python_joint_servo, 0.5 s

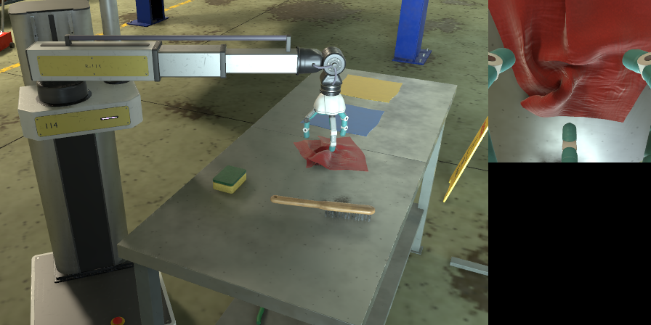R joints -71 169 187 0 -89 25, 312 756 60, 1 1 -100, 69 72 1, 114, tips 0 -66 147, 56 32 147, -56 32 147. Torso joints 677. Camera 1637 34 792, -83 28 -48, 32 95 0
arm.servo_j([-1.238, 0.169, 0.187, -0.005, -1.558, 0.430])
arm.gripper.move(0.114)
arm.move_thumb(0.000, -0.066, 0.147)
arm.move_index(0.056, 0.032, 0.147)
arm.move_middle(-0.056, 0.032, 0.147)
torso.move(0.677)

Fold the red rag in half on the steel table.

arm.servo_j([-1.244, 0.168, 0.187, -0.004, -1.566, 0.350])
arm.gripper.move(0.091)
arm.move_thumb(0.000, -0.053, 0.147)
arm.move_index(0.046, 0.027, 0.147)
arm.move_middle(-0.045, 0.026, 0.147)
